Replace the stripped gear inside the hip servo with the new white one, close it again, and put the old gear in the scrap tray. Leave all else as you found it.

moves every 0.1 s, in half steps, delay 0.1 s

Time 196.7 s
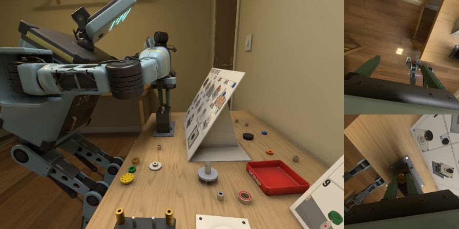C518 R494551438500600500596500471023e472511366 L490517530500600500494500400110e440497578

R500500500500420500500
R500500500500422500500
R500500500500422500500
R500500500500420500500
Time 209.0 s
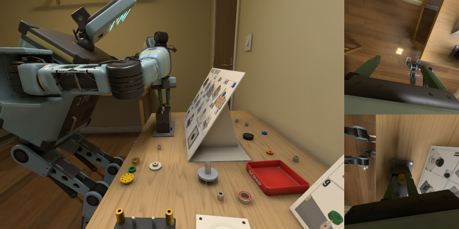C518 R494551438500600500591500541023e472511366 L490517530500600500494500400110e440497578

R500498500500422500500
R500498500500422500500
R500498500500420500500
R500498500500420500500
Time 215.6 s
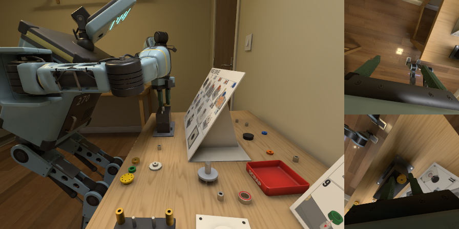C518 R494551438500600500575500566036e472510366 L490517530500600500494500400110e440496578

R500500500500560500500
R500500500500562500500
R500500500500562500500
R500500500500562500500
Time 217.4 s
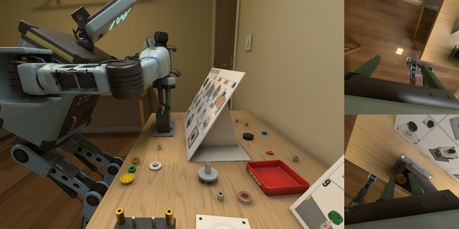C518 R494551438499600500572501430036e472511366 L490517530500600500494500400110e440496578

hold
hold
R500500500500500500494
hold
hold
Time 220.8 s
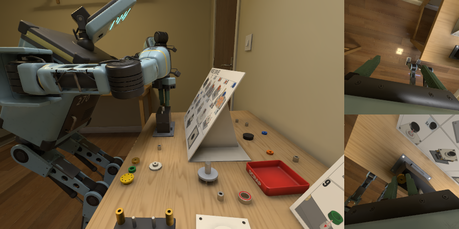C518 R494551438500600500579501438023e472511366 L490517530500600500494500400110e440496578

R500500500500422500500
R500500500500420500500
R500500500500420500500
R500500500500420500500
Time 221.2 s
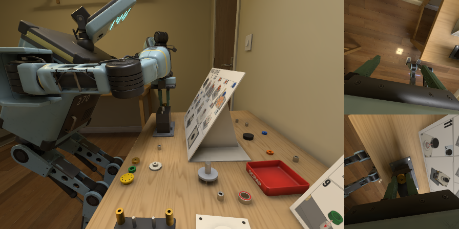C518 R494551438499600500600501492023e472511366 L490517530500600500494500400110e440496578

R500500500500422500500
R500500500500422500500
R500500500500420500500
R500500500500420500500
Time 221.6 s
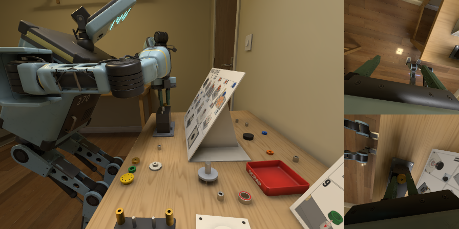C518 R494551438500600500587501549023e472511366 L490517530500600500494500400110e440496578

R500500500500420500500
R500500500500420500500
R500500500500420500500
R500500500500422500500
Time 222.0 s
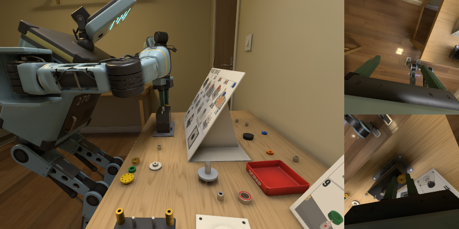C518 R494551438500600500543501590023e472510366 L490517530500600500494500400110e440496578

R500500500500422500500
R500500500500420500500
R500500500500420500500
R500500500500420500500
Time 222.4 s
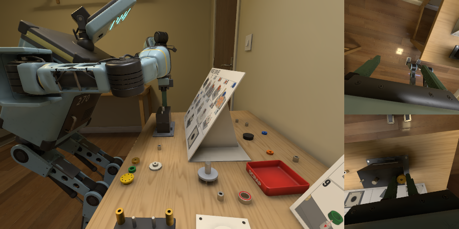C518 R494551438500600500485501599023e472510366 L490517530500600500494500400110e440496578

R500500500500420500500
R500500500500422500500
R500500500500440500500
R500500500500470500500
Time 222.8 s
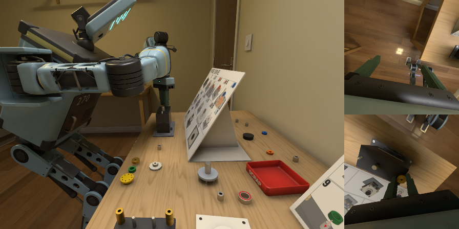C518 R494551438500600500431501572023e472510366 L490517530500600500494500400110e440496578

hold
hold
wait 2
R500498500e500490498
Re500484498
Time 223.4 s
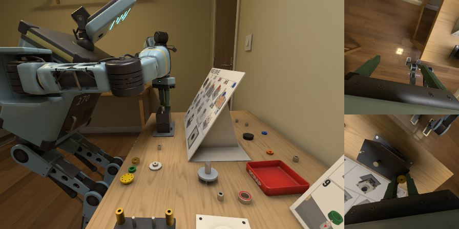C518 R494551438500600500428501569023e472510366 L490517530500600500494500400110e440496578

R500500500e500502500
hold
hold
hold
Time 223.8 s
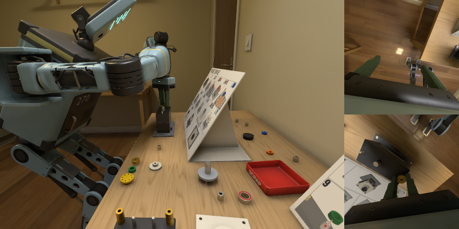C518 R494551438500600500428500570023e472509366 L490517530500600500494500400110e440497578

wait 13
R500500500500500500514
hold
hold
hold
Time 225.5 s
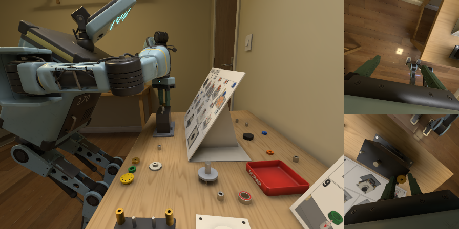C518 R494551438500600500428500570037e472509366 L490517530500600500494500400110e440496578

hold
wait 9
R500500500500512500500
R500500500500536500500
R500500500500554500500
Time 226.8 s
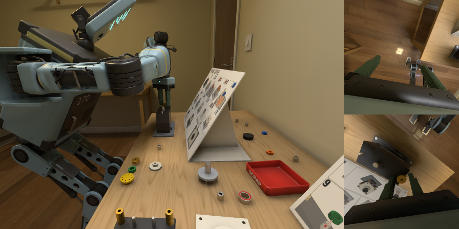C518 R494551438500600500433501575037e472509366 L490517530500600500494500400110e440496578

R500500500500560500500
R500500500500562500500
R500500500500562500500
R500500500500562500500
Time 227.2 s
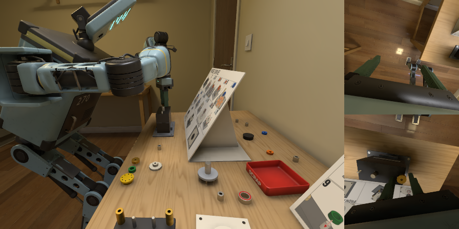C518 R494551438500600499473501596037e472510366 L490517530500600500494500400110e440496578

R500500500500562500500
R500500500500562500500
R500500500500560500500
R500500500500560500500
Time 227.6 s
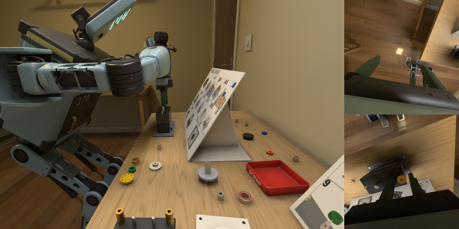C518 R494551438500600499519501598037e472510366 L490517530500600500494500400110e440496578

R498500500500562500500
R498500500500562500500
R500500500500560500500
R502500502500560500500
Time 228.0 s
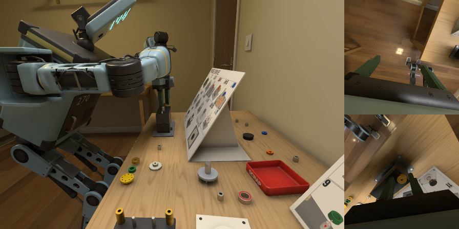C518 R494551438500600499561501579037e472510366 L490517530500600500494500400110e440496578

R500500500500562500500
R500500500500562500500
R500500500500562500500
R500500500500562500500
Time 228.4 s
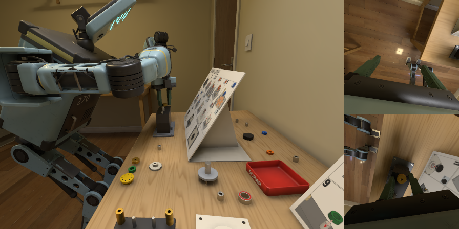C518 R494550438499600500593501538037e472511366 L490517530500600500494500400110e440496578

R498500498500560500500
R498500498500560500500
R500500500500562500500
R502500500500562500500
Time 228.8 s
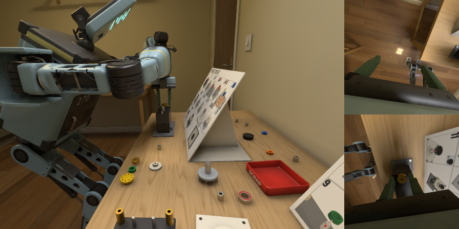C518 R494550438499600500600501499037e472511366 L490517530500600500494500400110e440496578

R500500500500562500500
R500500500500562500500
R500500500500560500500
R502500500500560500500
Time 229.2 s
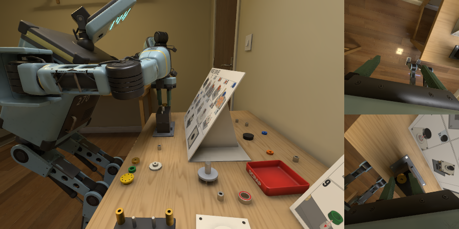C518 R494551438499600500589501453037e472512366 L490517530500600500494500400110e440496578

R502500502500550500500
R500500502500526500500
hold
hold
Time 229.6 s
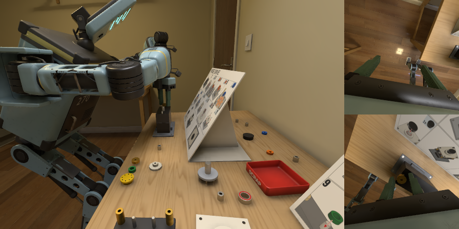C518 R494551438499600501572501430037e472512366 L490517530500600500494500400110e440496578

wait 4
R500500500500500500494
hold
R500500500500500500494
hold
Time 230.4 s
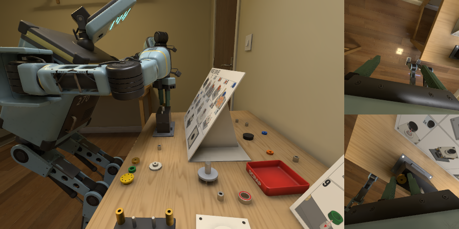C518 R494551438499600501572501431031e472512366 L490517530500600500494500400110e440496578

R500500500500500500494
hold
hold
hold
R500500500500500500494
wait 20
R500500500500486500500
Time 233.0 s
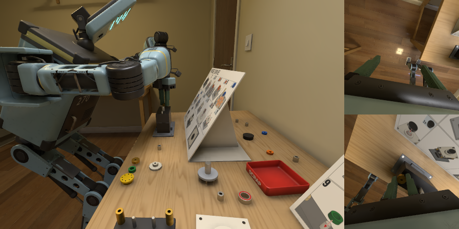C518 R494551438499600501572501431023e472512366 L490517530500600500494500400110e440496578

R500500500500454500500
R500500500500430500500
R500500500500422500500
R498500500500420500500
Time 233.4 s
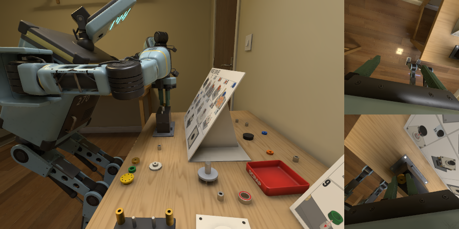C518 R494551438499600500589501455023e472512366 L490517530500600500494500400110e440496578

R498500500500420500500
R500500500500420500500
R500500500500420500500
R500500500500422500500
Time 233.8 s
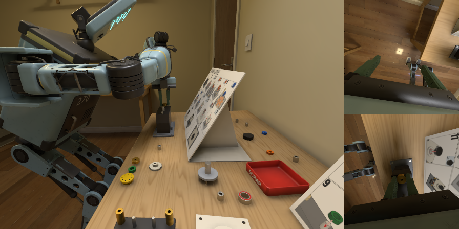C518 R494551438499600500599501513023e472511366 L490517530500600500494500400110e440496578

R500500500500422500500
R498500500500420500500
R498500500500420500500
R500500500500420500500
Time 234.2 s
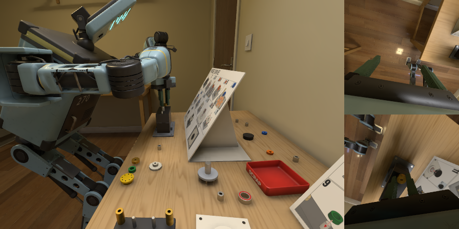C518 R494551438499600499575501567023e472511367 L490517530500600500494500400110e440496578

R500500500500420500500
R500500500500422500500
R500500500502422500500
R500500500502420500500
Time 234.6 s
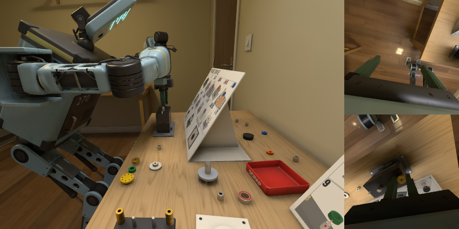C518 R494551438500600499524501597023e472510367 L490517530500600500494500400110e440496578

R500500500500420500500
R500500500500420500500
R500500500500420500500
R500500500500422500500
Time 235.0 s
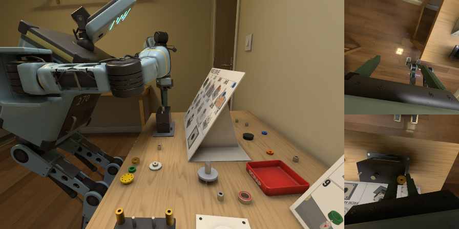C518 R494551438500600500465501594023e472510366 L490517530500600500494500400110e440496578

R500500500500436500500
R500500500500466500500
hold
hold
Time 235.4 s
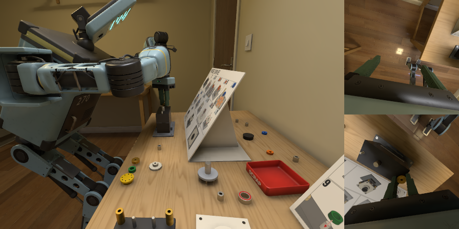C518 R494551438501600500428501570023e472510366 L490517530500600500494500400110e440496578

hold
hold
R500498500e500490498
Re500486498
R500500500e500502500
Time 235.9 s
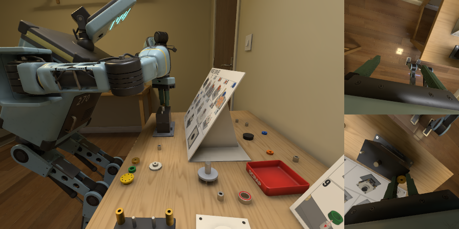C518 R494551438501600500428501569023e472509366 L490517530500600500494500400110e440496578

hold
hold
hold
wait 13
R500500500500500500514
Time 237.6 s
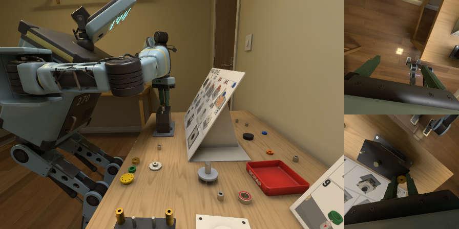C518 R494551438501600500428501569023e472510366 L490517530500600500494500400110e440496578

hold
hold
hold
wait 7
R500500500500500500494
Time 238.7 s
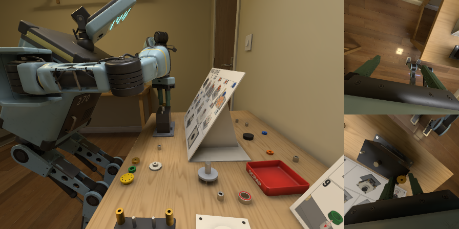C518 R494551438501600500428501569037e472510366 L490517530500600500494500400110e440496578

hold
R500500500500500500494
hold
R500500500500500500494
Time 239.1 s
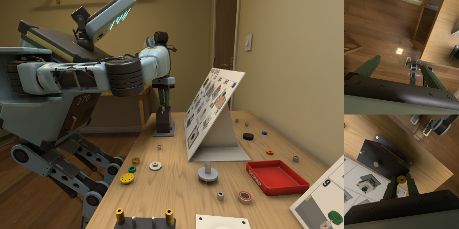C518 R494551438501600500428501569025e472510366 L490517530500600500494500400110e440496578

hold
hold
hold
R500500500500500500494
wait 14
R500500500500500500515
R500500500500500500513
hold
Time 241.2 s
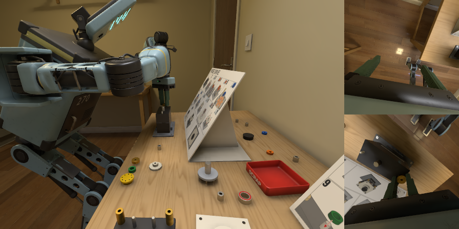C518 R494551438501600500428501569027e472510366 L490517530500600500494500400110e440496578

hold
hold
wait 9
R500500500500510500500
R500500500500534500500
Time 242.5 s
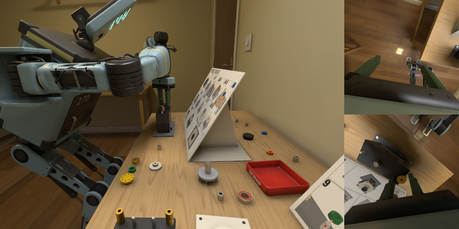C518 R494551438501600500429501570036e472510366 L490517530500600500494500400110e440496578

R500500500500554500500
R500500500500560500500
R500500500500560500500
R500500500502562500500
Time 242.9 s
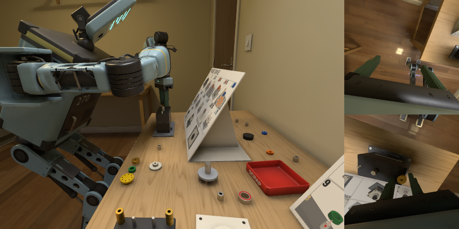C518 R494551438500600499461501592036e472510366 L490517530500600500494500400110e440496578

R500500500502562500500
R500500500500562500500
R500500500500560500500
R500500502500560500500
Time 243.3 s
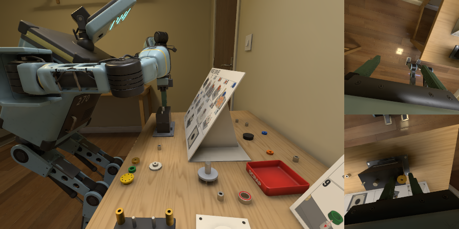C518 R494550438501600500506500600036e472510366 L490517530500600500494500400110e440496578

R500500500500562500500
R500500500500562500500
R500500500500562500500
R500500500500562500500
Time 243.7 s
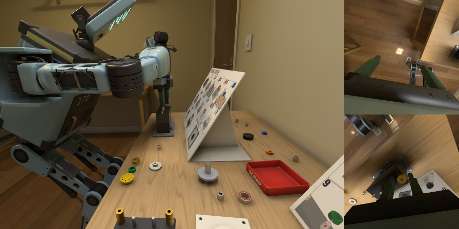C518 R494550438500600500550500586036e472511366 L490517530500600500494500400110e440496578

R500502500500560498500
R498502500500560498500
R498500500502562500500
R500498500502562500500
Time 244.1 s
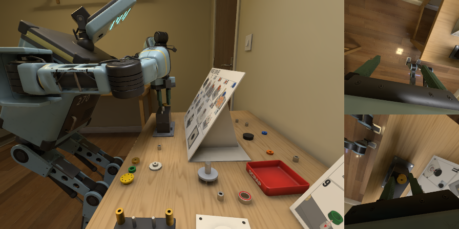C518 R494551438501600499584500555036e472511366 L490517530500600500494500400110e440496578

R500500500500560500500
R500500500500560500500
R500500500500562500500
R502500500500562500500
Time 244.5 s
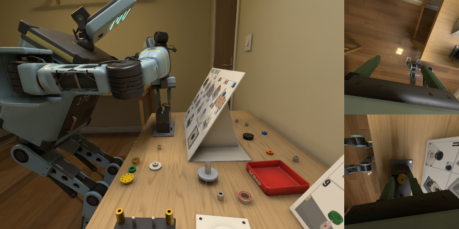C518 R494551438501600500599499511036e472512366 L490517530500600500494500400110e440496578

R500500500500562500500
R500500500500562500500
R500500500500560500500
R500500500502560500500
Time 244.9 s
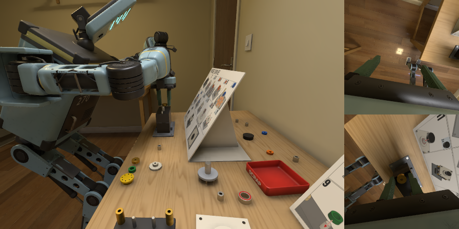C518 R494551438500600499592499460036e472512367 L490517530500600500494500400110e440496578

R500500500502562498500
R500500500500552500500
R500500500500528500500
hold
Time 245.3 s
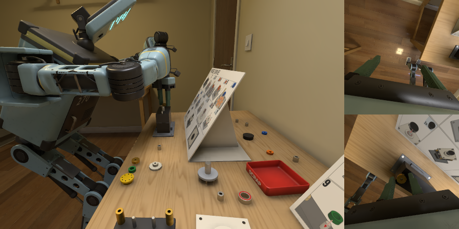C518 R494550438500600500573499431036e472513366 L489517530500600500494500400110e440496578

hold
hold
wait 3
R500500500500500500494
hold
